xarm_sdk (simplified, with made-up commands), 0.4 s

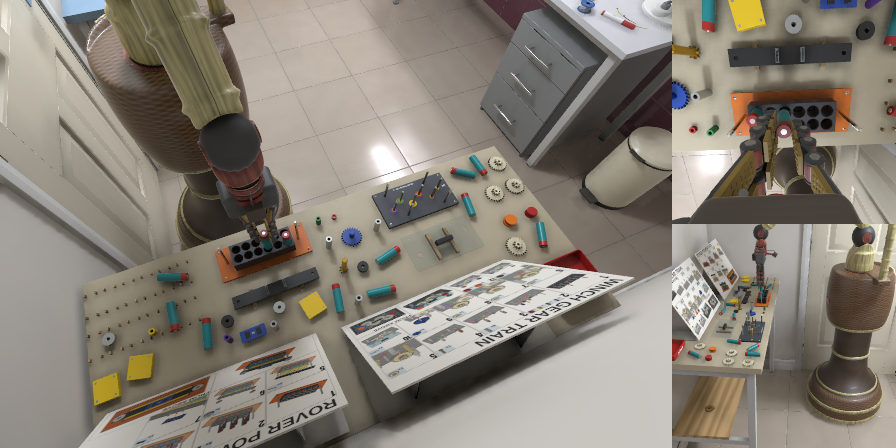R 606 -32 114, 0 0 -100, -21 -98 0, 16. Base. Camera 963 -107 774, -38 28 -88, 57 82 2
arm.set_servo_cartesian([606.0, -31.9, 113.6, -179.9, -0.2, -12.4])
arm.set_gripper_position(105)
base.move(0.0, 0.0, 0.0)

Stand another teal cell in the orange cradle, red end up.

arm.set_servo_cartesian([606.9, -33.6, 110.9, -180.0, -0.2, -12.4])
arm.set_gripper_position(1)
